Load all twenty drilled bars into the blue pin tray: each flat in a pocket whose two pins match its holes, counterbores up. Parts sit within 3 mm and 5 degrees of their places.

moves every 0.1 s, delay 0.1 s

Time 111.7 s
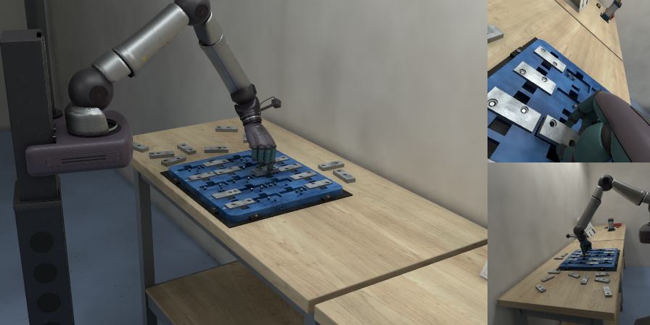C521 R515687732500600500547500411012t514527624i516565625m507543569r490540562l481534562e464565716

R499507499
R499507499
R499506499
hold
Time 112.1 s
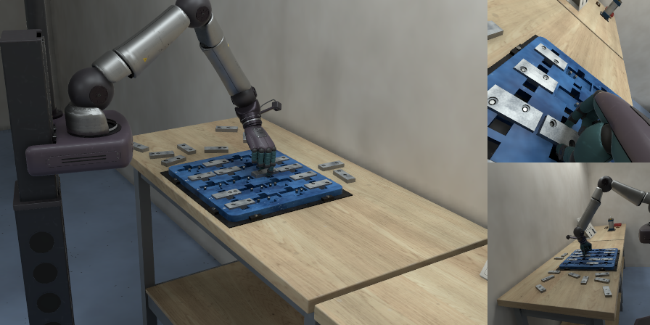C521 R515689732500600500546500411012t514527624i516565625m507543569r490540562l481534562e465566717

hold
hold
Rt505532487i506466484l500500501
R500501499t501511497i501488497l500500501
R499500499t500499500i500501500l501500500
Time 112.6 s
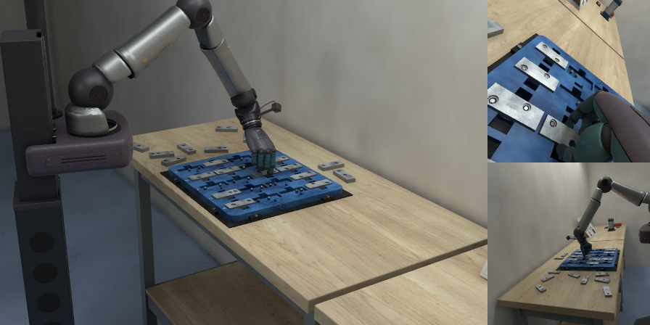C521 R516690732500600500546500411013t514526624i515565625m507543569r490540562l481534562e465567717

R499499499t500498500i500504500l501500500
R499495499t500496500i500505500
R499489500t501486500i500516500m500500502r500500502l499502499
R498481507501498500500t501487500i500513500
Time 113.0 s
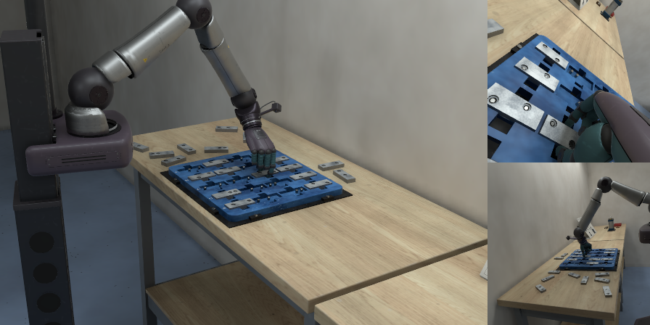C521 R515690732500600500546500411019t514523624i515570625m507543569r490540562l481534562e465566717

R496476518501494500500t501492500i500508500m500500504r500500502l499503498e492487498
R493478536500488500500r500500502l500503499e490491505
R491482552500482500500m500500503r500500502l500503499e489497513
R489489567500477500500t501501501l500501500e488505522
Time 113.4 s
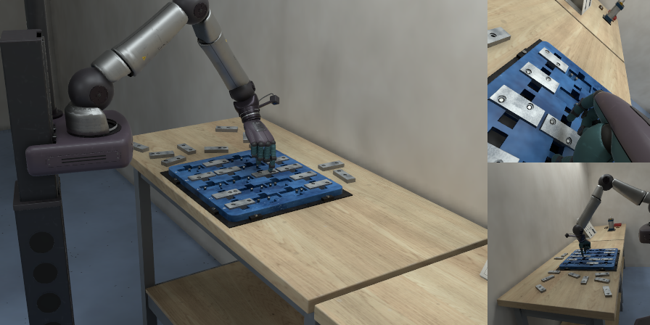C521 R515683738500600500552500415035t515512624i515581626m507543573r490540565l479538560e462563717

R488494577500473500500l500501500e488510528
R487498582500471499500t500501500e488515530
R486499585500470499500e488518531
R485499585500470499500e488520530
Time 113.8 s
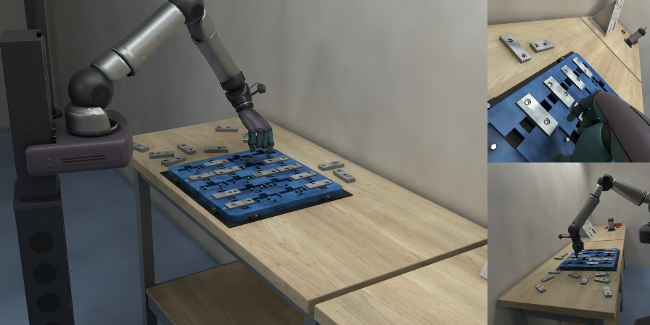C521 R512681758499600500571500430034t515513625i515581626m507543574r490540566l479539560e459565724

R485499586501470500500
R485499586501471500500
R486499586501471500500
R486499586501470499500
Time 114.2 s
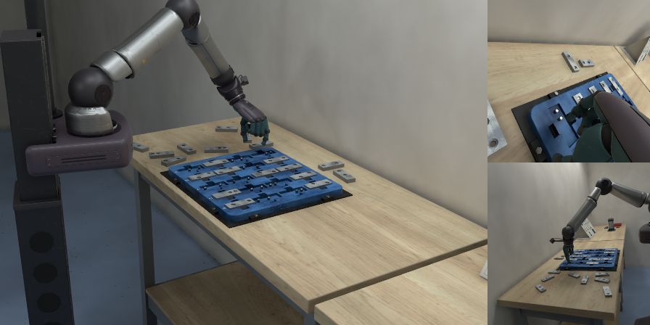C521 R507682788499600500591500458034t515513624i515580626m507543574r490540566l479539560e455573735

R486498584501470499500e490534527
R487498578501473499500
R488498568501476500500
R491499552501482500500
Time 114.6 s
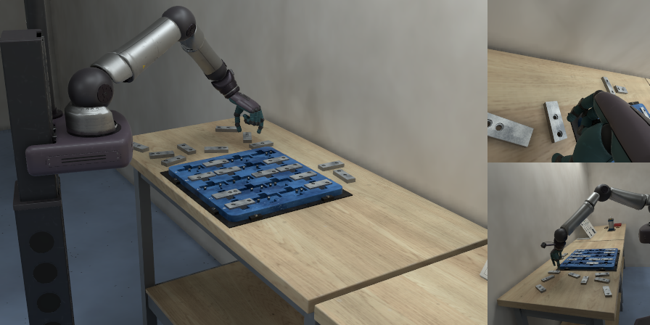C521 R503681814500600500599500487034t515513624i515580626m507543574r490540566l479539560e451584743

R494499537501487500500
R496499521501492499500
hold
hold
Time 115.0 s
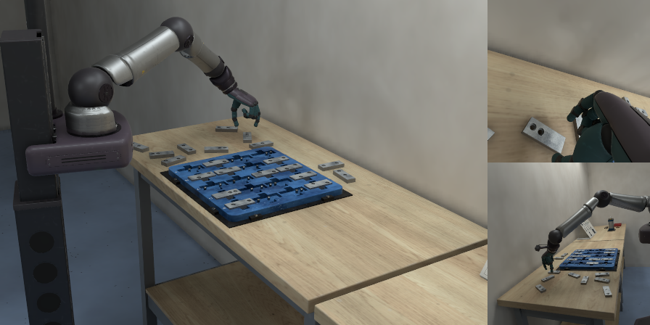C521 R501681825500600500600500501034t515513624i515580626m507543574r490540566l479539560e450589746

hold
hold
R502512501t500505500i500495500
R504525504500501500500
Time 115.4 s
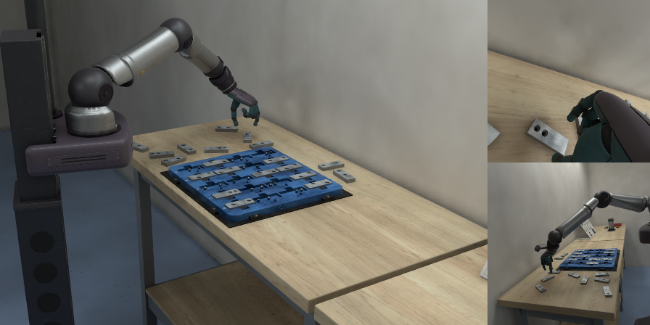C521 R501682826500600500600500502032t515514624i515580626m507543574r490540566l479539560e450589746

R504534504i500495500
R503533503t500504500i500495500
R501524501i500495500
R500515500t500503500i500494500
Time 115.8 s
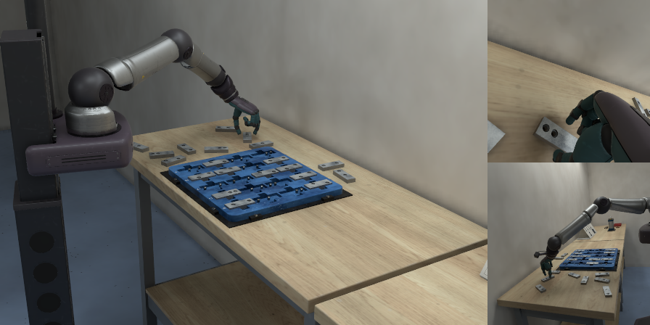C521 R502692827500600500600500502023t515520624i515573626m507543574r490540566l479539560e449599749

Rt500504500i500494500
R499503499i500494500
Rt500504500i500494500
Rt500504500i500494500
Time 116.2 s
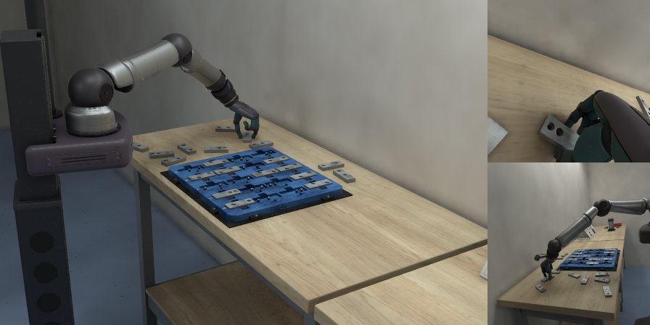C521 R502694828500600500600500502017t515523624i515566626m507543574r490540566l479539560e449601750

Rt500501500i500499499
Rt501515496i502483494m500500498r500500499l500500498
Rt503532488i506468485m500500497r500500497
Rt505543479i509458476m500500497l501500497
Rt505542480i509459477m500500497r500500497
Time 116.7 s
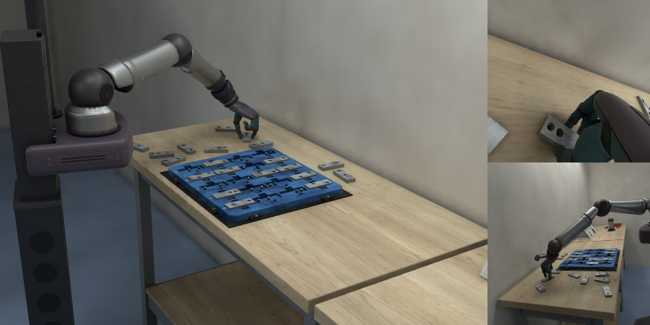C521 R502694828500600500600500502013t515526624i515564625m507543572r490540564l478539558e449601750

Ri509458476m500500497r500500497l501501497
Rm500500497
R500498498m500500497r500500497l500500498
Rt504540481m500500497l500500498
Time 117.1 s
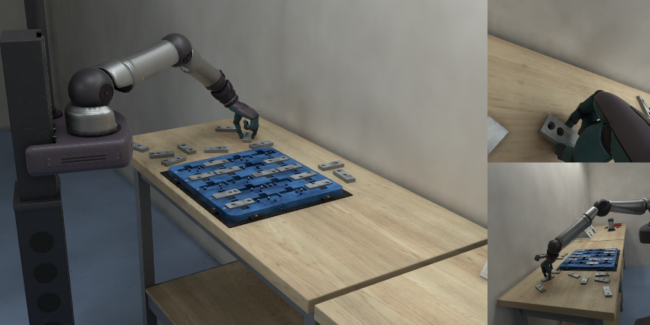C521 R502694828500600500600500502012t516527624i515565625m507543569r490540561l479540555e449601750

Rm500500497r500501497l500500498
hold
Rm500500497r500501498l500501498
hold
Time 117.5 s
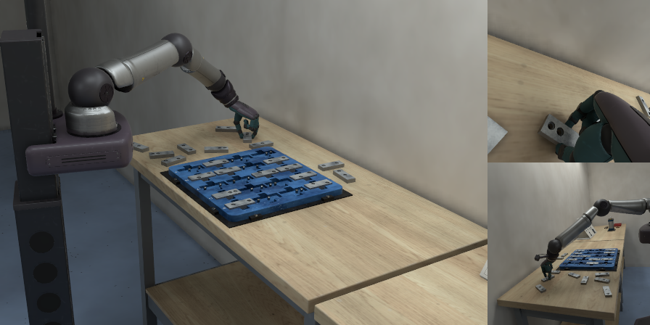C521 R502694828500600500600500502012t515527624i515565625m507544565r490541558l479540553e449600749

hold
Rm500501499r499501499l502498505
hold
hold
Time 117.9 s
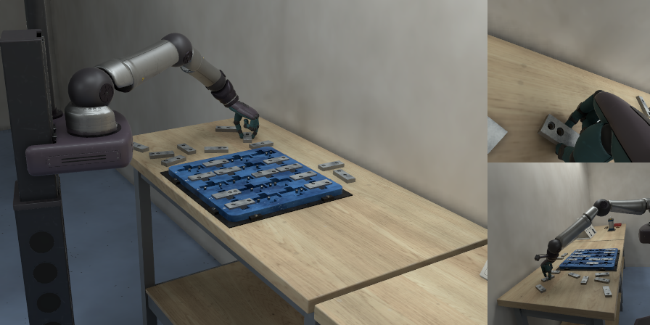C521 R502694828500600500600500502013t515527624i515565625m507544563r490542557l479539555e449600749

Rl502498504
Rl502497503
Rl502497503
hold
hold
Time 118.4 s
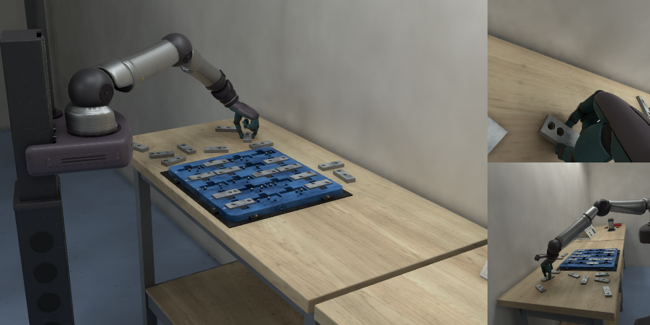C521 R502694828500600500600500502013t515527624i515565625m507544563r490542557l481535560e449600749

hold
R499493499
R499486497
R501476490500502500500
R504469479500505500500e508468487
R508467463500508500500e513458480
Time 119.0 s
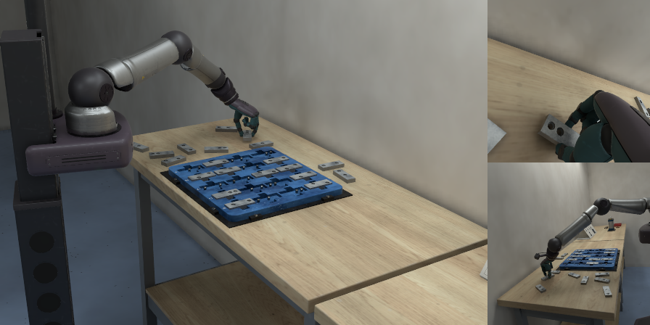C521 R503690827500600500600500501013t515527624i515565625m507544563r490542557l481535560e450595748

R512470448500512500500
R516479434500515500500
R518488424500518501500
R520495418500519501500e515464468
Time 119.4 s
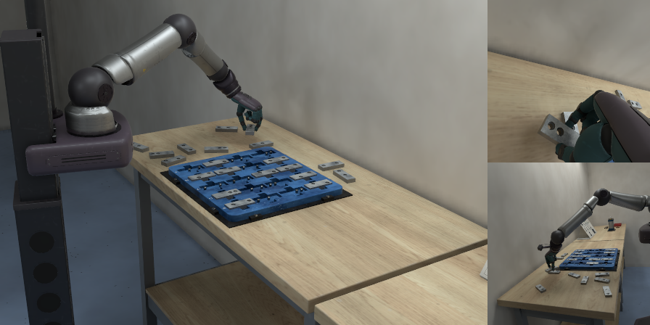C521 R506682814501600500600499491013t515527624i515565625m507544563r490542557l481535560e453584742

R520498416500520501500e514468468
R520499415499520500500e514472468
R520499415499520500500
R520499415499520500500
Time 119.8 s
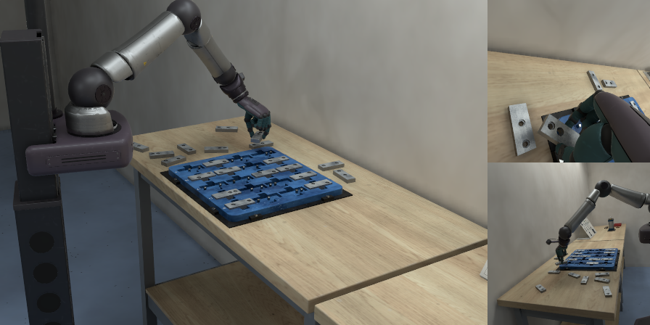C521 R513681787500600501595500469013t515527624i515565625m507544563r490542557l481535560e458570730

R520499415500519500500
R519499415500519500500e511482468
R520499415500519500500
R520499415500520500500
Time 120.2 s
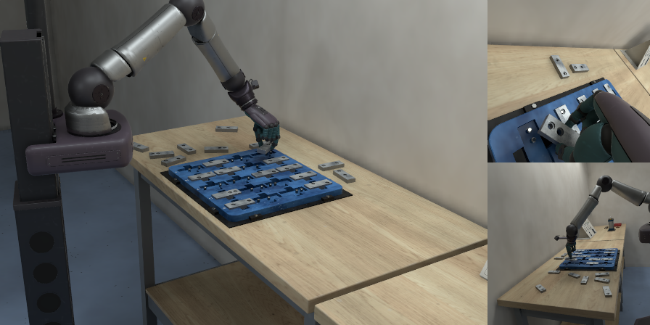C521 R518681765500600501588500452013t515527624i515565625m507544563r490542557l481535560e460565723

R520499415499520501500
R519499415500520501500e512491468
R520499415500520500500e512493467
R520498415500520500500e513494466
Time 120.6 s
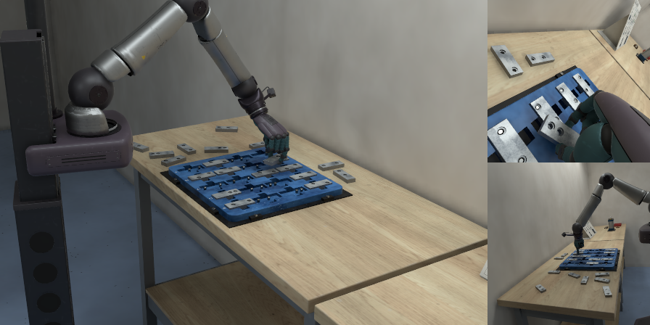C521 R526681736500600501574501433013t515527624i515565625m507544563r490542557l481535560e464561711

R519499416499519500500e513497468
R517501423499518500500e512499470
R516503432499516500500
R512508447500512500500
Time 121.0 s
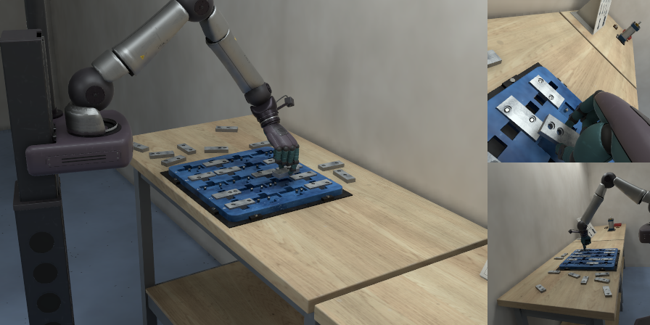C521 R532682711500600500560500420013t515527624i515565625m507544563r490542557l481535560e468560701

R509511462500509500500
R504510477
hold
hold
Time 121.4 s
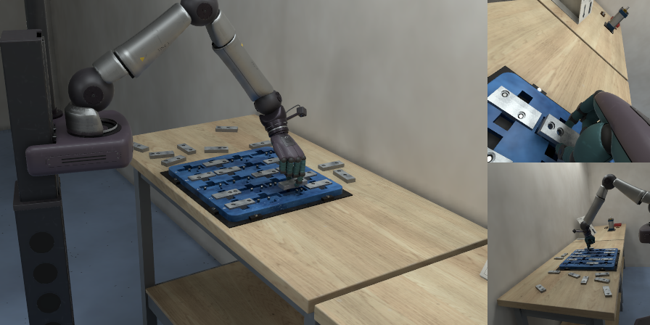C521 R535685700500600500552500414013t515527624i515565625m507544563r490542557l481535560e471562698

hold
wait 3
R500500500
hold
hold
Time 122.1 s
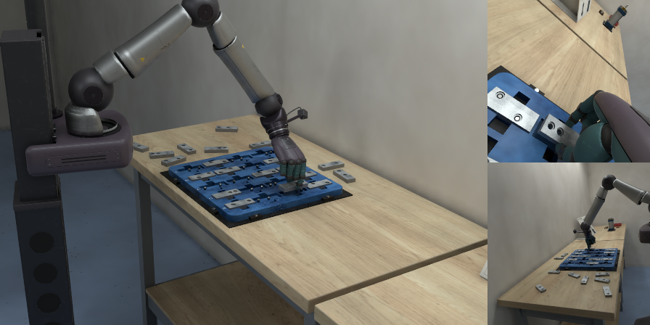C521 R535685699500600500551500414013t515527624i515565625m507544563r490542557l481535560e471562698

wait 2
R499501500
R499503501
R499505501
R499506500
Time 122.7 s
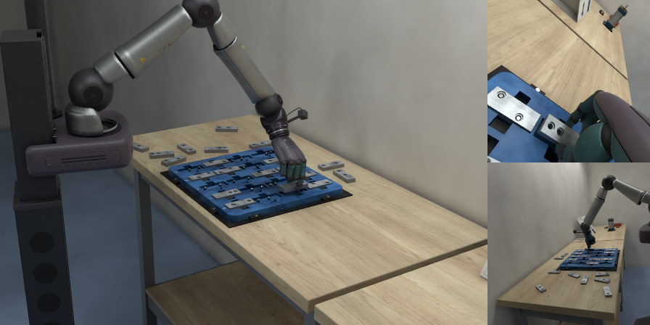C521 R535686700500600500551500414013t515527624i515565625m507544563r490542557l481535560e471563699

R499506499
R499506499
R499506499
R499507499
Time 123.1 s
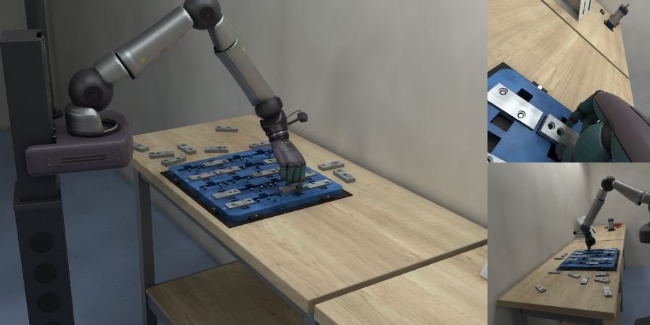C521 R535688700500600500551500414013t515527624i515565625m507544563r490542557l481535560e472564699

hold
R499503499
hold
hold
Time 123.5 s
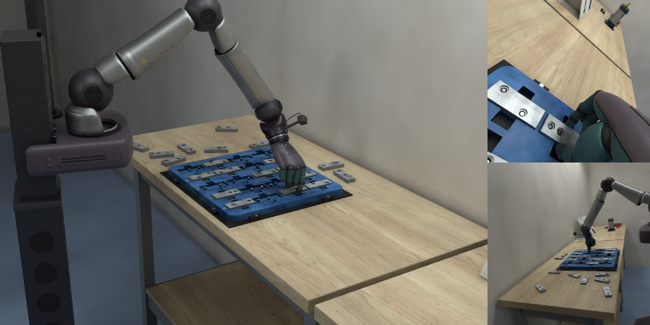C521 R535690700500600500551500414013t515527624i515565625m507544563r490542557l481535560e472565700

hold
R499500499t502522493i504476491l500499501
R500501499t500499500i500499500l500501500
R499500499t500498500i500502500l500501500
R499499500t500497500i500504500l501500500
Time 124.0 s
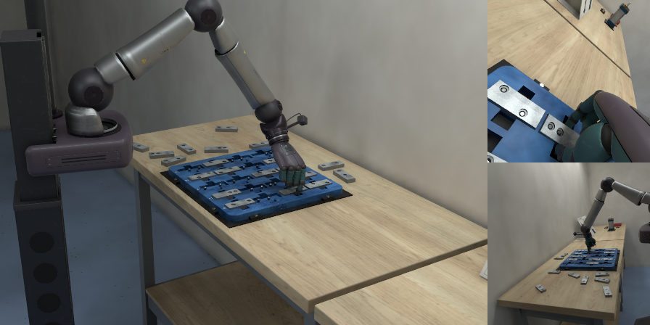C521 R535690700500600500551500414016t515524624i515566625m507544563r490542556l480535560e472566700

R499494499t500491500i500510500m500499503r500500502l500501500
R500489500500499500500t500486500i501516500m500499506r500499504l500502500
R504481503500495500500t500490500i500511500l500503499
R509477508500490500500t500492500m499500506r500498506l500502499
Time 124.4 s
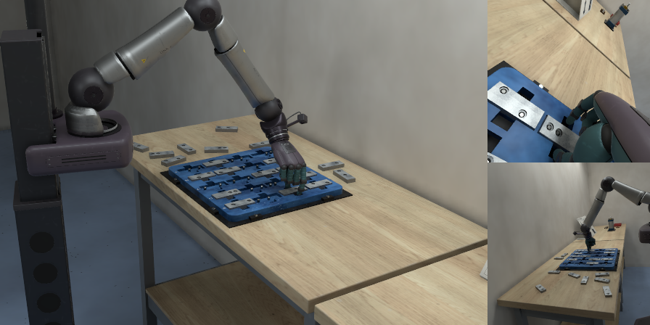C521 R535688700500600500552500415032t515515624i515579625m507543568r490541560l479537560e471564700

R518478516500481500500t500497500m499500506r500499505l500501500
R526483523500473500500t500500501r500499505l500501500e499495492
R534489530501465500500t500502500i500499500r500500502
R539494534501459499500t500502500r500500502l500501500
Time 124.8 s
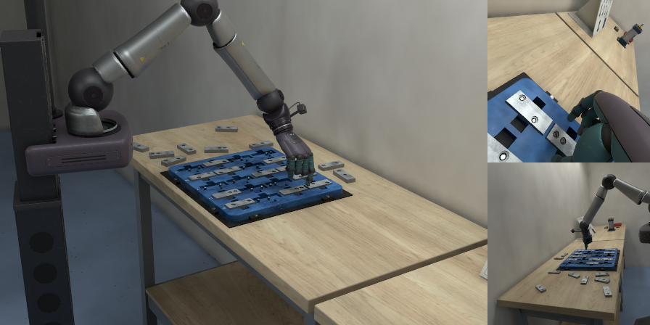C521 R540682705500600500567500426035t515512624i515581625m506543573r490540565l479538560e470561699

R541497537501456499500
R542499538500455499500
R543499539500454499500
R543499539500454500500
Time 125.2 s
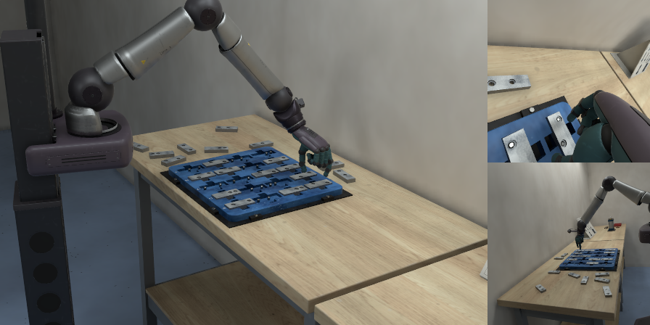C521 R555682718499600500595501469033t515513624i515580625m506543574r490540566l479539560e474565694

R544499540501454500500e526537460
R543499539501455499500e529549452
R541498535501458499500e527556452
R536498529501463498500e524560459
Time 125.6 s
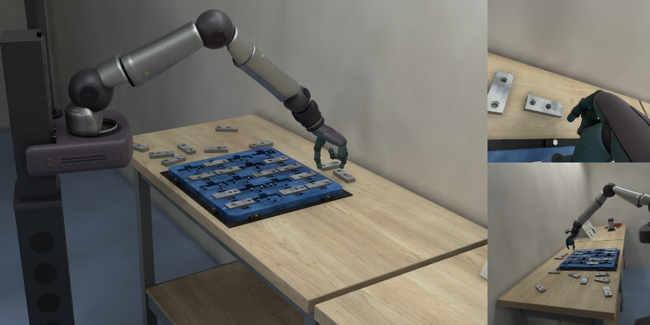C521 R567682731499600499599502516033t515513624i515580625m506543574r490540566l479539560e482578682

R529497521502472498500e517552470
R520498514502480499500
R512499507
R505499503501494500500
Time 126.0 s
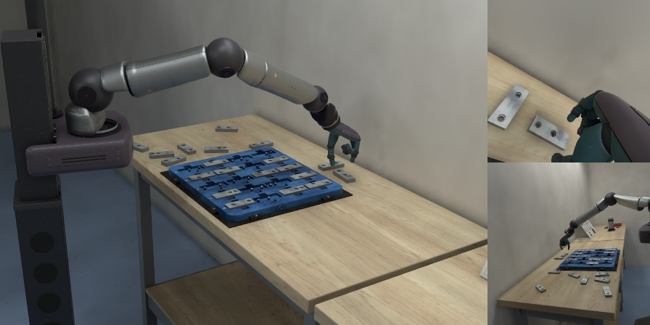C521 R575681736500600500591500540033t515513624i515580625m506543574r490540566l479539560e486591675

hold
hold
hold
hold
R500513503t500505500i500495500
